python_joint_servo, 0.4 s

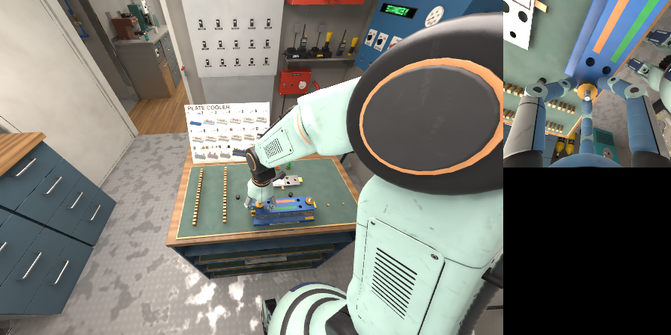R joints -22 16 124 -2 36 -153, 360 149 111, 0 0 -100, -100 4 0, 37, tips 0 -26 147, 23 14 147, -22 13 146. Torso joints 321. Base. Head -5 49. Camera 46 204 680, 66 -5 -75, -8 -100 0
arm.servo_j([-0.391, 0.275, 2.171, -0.043, 0.632, -2.673])
arm.gripper.move(0.037)
arm.move_thumb(0.000, -0.026, 0.147)
arm.move_index(0.023, 0.014, 0.147)
arm.move_middle(-0.022, 0.013, 0.146)
torso.move(0.321)
base.move(0.000, 0.000, 0.000)
head.move(-0.080, 0.849)

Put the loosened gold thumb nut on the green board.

arm.servo_j([-0.391, 0.274, 2.173, -0.044, 0.630, -1.747])
arm.gripper.move(0.044)
arm.move_thumb(0.000, -0.030, 0.147)
arm.move_index(0.026, 0.015, 0.147)
arm.move_middle(-0.026, 0.015, 0.147)
